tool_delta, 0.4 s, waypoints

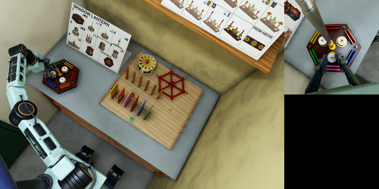R -420 1256 577, 31 95 7, 22 0 -98, 34. Base. Camera 1321, 11 93 34, 99 -12 0

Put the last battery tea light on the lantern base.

R500499503500500500514 B500500500
